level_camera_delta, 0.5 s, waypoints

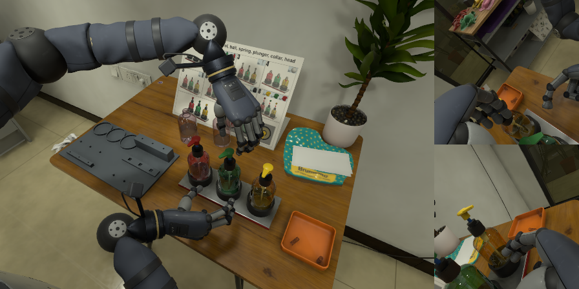R -14 506 308, 48 35 81, 86 0 -51, 72, tips 15 3 124, 24 90 125, 7 90 125, -10 41 66, -21 39 60. L 28 383 379, 0 100 0, -58 1 82, 52, tips 15 -13 124, 21 -80 125, 4 -80 125, -13 -81 121, -28 -83 109. Base. Camera 604, -1 72 69, 100 1 0

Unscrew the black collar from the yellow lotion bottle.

R501500499500500500499t500499500i500500500m500500500r500500500l500500500 L502501500500500500499t501500500i500500500m500499501r500500500l500500500 B499500398
